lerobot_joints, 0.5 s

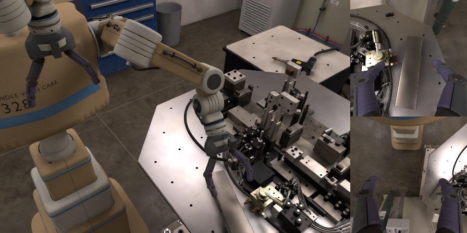R joints 151 -19 -133 52 70 101 -151, 281 41 387, 0 0 -100, 0 100 0, 126, tips 0 -74 146, 0 74 147. L joints 116 -15 131 100 54 -25 -92, 557 342 103, 66 -11 -74, -16 -99 0, 100, tips 0 58 146, 0 -59 147. Torso joints 510. Camera 854 -59 792, -60 42 -68, 57 82 0
{"right_j1.pos": 150.6, "right_j2.pos": -19.3, "right_j3.pos": -133.2, "right_j4.pos": 52.1, "right_j5.pos": 70.4, "right_j6.pos": 100.8, "right_j7.pos": -150.9, "right_grip.pos": 100, "right_thumb_x.pos": 0.0, "right_thumb_y.pos": -74.4, "right_thumb_z.pos": 146.1, "right_index_x.pos": 0.0, "right_index_y.pos": 73.6, "right_index_z.pos": 146.7, "left_j1.pos": 115.7, "left_j2.pos": -15.4, "left_j3.pos": 131.0, "left_j4.pos": 100.4, "left_j5.pos": 53.9, "left_j6.pos": -24.9, "left_j7.pos": -91.5, "left_grip.pos": 79, "left_thumb_x.pos": 0.0, "left_thumb_y.pos": 58.2, "left_thumb_z.pos": 146.2, "left_index_x.pos": 0.0, "left_index_y.pos": -58.6, "left_index_z.pos": 146.6, "t1.pos": 509.9}

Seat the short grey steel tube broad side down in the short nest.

{"right_j1.pos": 150.6, "right_j2.pos": -19.2, "right_j3.pos": -132.9, "right_j4.pos": 52.0, "right_j5.pos": 70.1, "right_j6.pos": 101.0, "right_j7.pos": -151.0, "right_grip.pos": 100, "right_thumb_x.pos": 0.0, "right_thumb_y.pos": -74.4, "right_thumb_z.pos": 146.1, "right_index_x.pos": 0.0, "right_index_y.pos": 73.6, "right_index_z.pos": 146.8, "left_j1.pos": 107.4, "left_j2.pos": -14.1, "left_j3.pos": 135.1, "left_j4.pos": 95.5, "left_j5.pos": 47.2, "left_j6.pos": -30.4, "left_j7.pos": -89.3, "left_grip.pos": 60, "left_thumb_x.pos": 0.0, "left_thumb_y.pos": 47.2, "left_thumb_z.pos": 145.9, "left_index_x.pos": 0.0, "left_index_y.pos": -45.8, "left_index_z.pos": 146.5, "t1.pos": 508.9}
